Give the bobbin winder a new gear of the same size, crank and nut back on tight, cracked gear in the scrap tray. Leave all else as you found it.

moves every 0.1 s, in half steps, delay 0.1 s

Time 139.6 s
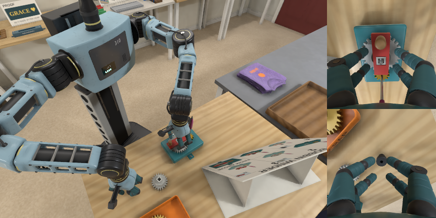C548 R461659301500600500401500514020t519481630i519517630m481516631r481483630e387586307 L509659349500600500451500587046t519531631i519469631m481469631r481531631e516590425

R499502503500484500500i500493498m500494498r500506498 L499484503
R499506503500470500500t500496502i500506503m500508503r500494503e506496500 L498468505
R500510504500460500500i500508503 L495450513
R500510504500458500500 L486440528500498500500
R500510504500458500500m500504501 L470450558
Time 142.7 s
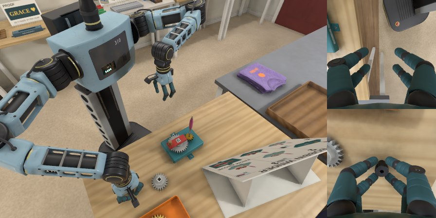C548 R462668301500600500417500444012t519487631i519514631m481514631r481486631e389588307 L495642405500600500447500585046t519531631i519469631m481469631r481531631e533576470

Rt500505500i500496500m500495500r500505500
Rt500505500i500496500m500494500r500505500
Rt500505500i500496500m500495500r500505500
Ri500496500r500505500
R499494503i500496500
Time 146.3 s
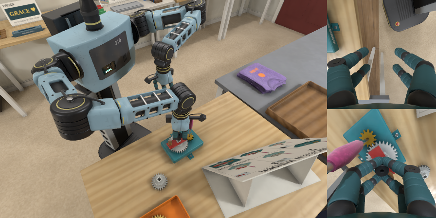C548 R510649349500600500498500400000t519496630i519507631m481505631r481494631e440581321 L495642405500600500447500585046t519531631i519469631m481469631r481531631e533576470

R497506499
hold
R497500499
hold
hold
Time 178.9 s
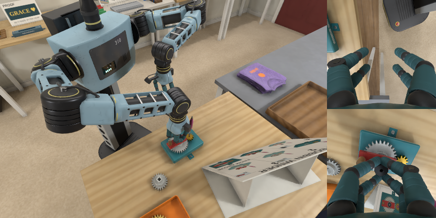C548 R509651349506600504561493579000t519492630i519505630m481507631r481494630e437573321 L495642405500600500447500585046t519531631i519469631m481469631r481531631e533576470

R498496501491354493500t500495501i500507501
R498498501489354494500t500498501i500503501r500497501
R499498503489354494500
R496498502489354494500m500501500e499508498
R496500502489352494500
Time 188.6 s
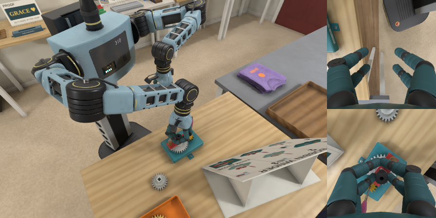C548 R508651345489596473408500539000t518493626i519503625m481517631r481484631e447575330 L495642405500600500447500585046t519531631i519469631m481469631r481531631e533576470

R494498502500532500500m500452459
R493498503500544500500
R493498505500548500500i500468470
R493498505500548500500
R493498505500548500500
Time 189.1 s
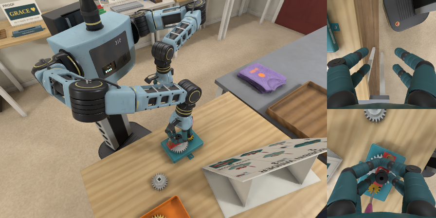C548 R507651346482596477420500560000t518494626i519503625m481517631r481484631e448576331 L495642405500600500447500585046t519531631i519469631m481469631r481531631e533576470

R493498505500548500500
R495498504500548500500
R495498504499548498500
R496498506499548498500m500452459
R496498506500548500500m500452458
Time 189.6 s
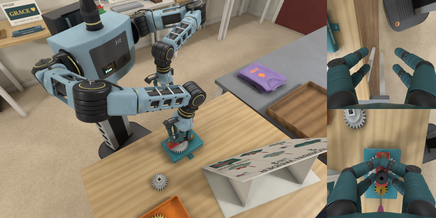C548 R506651347475596484447500585000t518494626i519503625m481517631r481484631e449577331 L495642405500600500447500585046t519531631i519469631m481469631r481531631e533576470

R496498506500544500500
R497498503500532500500
hold
hold
hold
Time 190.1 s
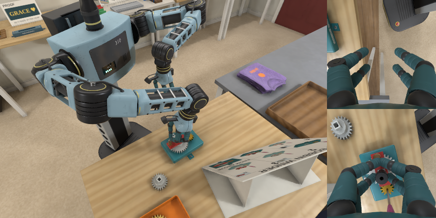C548 R505651348472596492472500596000t518494626i519503625m481517631r481484631e450578331 L495642405500600500447500585046t519531631i519469631m481469631r481531631e533576470

R498498501
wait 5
R499498503500512500500
R497498503500522500500
R498498505499530498500
R498498505499532498500
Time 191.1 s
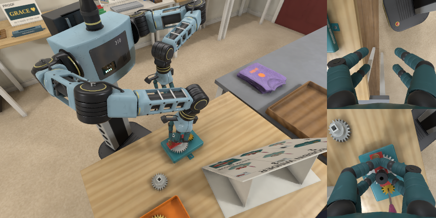C548 R505651348471596494479500598000t518494626i519503625m481517631r481484631e450579331 L495642405500600500447500585046t519531631i519469631m481469631r481531631e533576470

R497498503500524500500
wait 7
R498496501
hold
hold
hold
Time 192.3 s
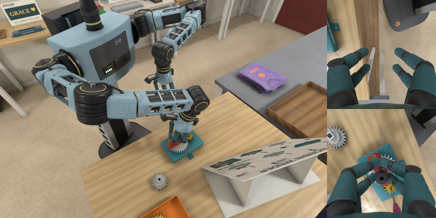C548 R505651349470595497491500600000t518494626i519503625m481517631r481484631e449579331 L495642405500600500447500585046t519531631i519469631m481469631r481531631e533576470

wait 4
R499498503499512498500e499492503
R497498503499524498500
R498496505499532498500
R498496505500532500500
R499496503500522500500m500452458
hold
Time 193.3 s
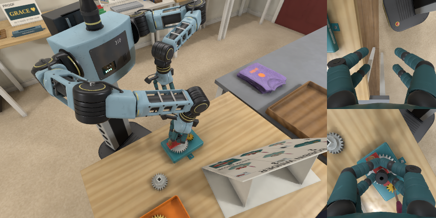C548 R505651349471596501505500600000t518494626i519503625m481517631r481484631e449578331 L495642405500600500447500585046t519531631i519469631m481469631r481531631e533576470

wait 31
Rt501521486i500470474m500454462r500546462
Rt501507496i500486491m500469482r500530482
Rt500487503i500513503m500497497r500502497
Rt500479505i500525506m500510500r500489500
R497498503499506498500m500511499r500487500
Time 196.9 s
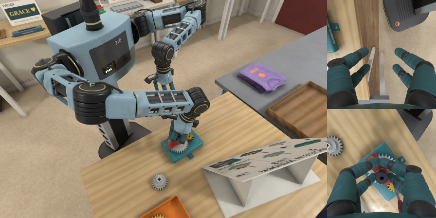C548 R505651349471596502508500600001t519488628i519506626m481519631r481482630e449578331 L495642405500600500447500585046t519531631i519469631m481469631r481531631e533576470

Rm500511500r500487501
Rm500506500r500494500
Rm500501500r500499500
R499492498
R497480499
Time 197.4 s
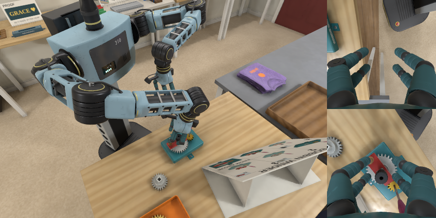C548 R505651350471596503511500599039t519472631i519527631m481529631r481471631e449578330 L495642405500600500447500585046t519531631i519469631m481469631r481531631e533576470

R495462498501500497500
R487446495499500492500
R473444481498500484500
R447454461497500471500
R428468446498500464500
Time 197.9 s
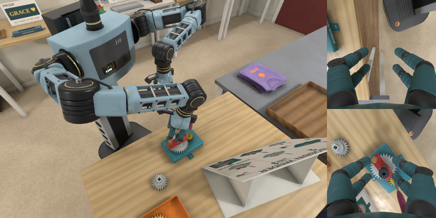C548 R503642347478597502511501599039t519472631i519527631m481529631r481471631e444573327 L495642405500600500447500585046t519531631i519469631m481469631r481531631e533576470

R418482439497500462500
R432490450498500470500
R458496472499500483500
hold
hold
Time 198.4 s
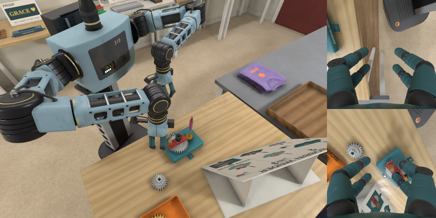C548 R490638337501600500511500599039t519472631i519527631m481529631r481471631e419568313 L494642405500600500447500585046t519531631i519469631m481469631r481531631e533576470

hold
hold
hold
hold
hold
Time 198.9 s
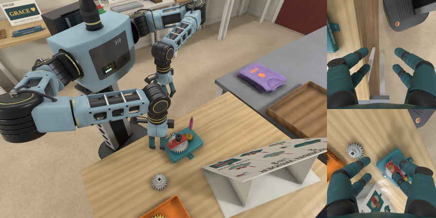C548 R490638337500600500511500599039t519472631i519527631m481529631r481471631e419569313 L495642405500600500447500585046t519531631i519469631m481469631r481531631e533576470

hold
hold
hold
hold
hold
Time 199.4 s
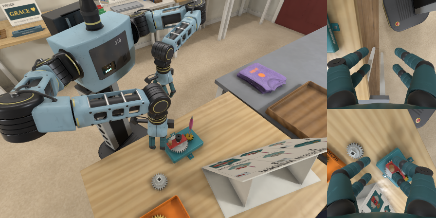C548 R490638337500600500511500599039t519472631i519527631m481529631r481471631e419569313 L495642405500600500447500585046t519531631i519469631m481469631r481531631e533576470

hold
hold
hold
hold
hold
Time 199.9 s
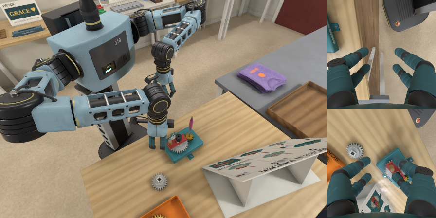C548 R490638337500600500511500599039t519472631i519527631m481529631r481471631e419569313 L495642405500600500447500585046t519531631i519469631m481469631r481531631e533576470

done
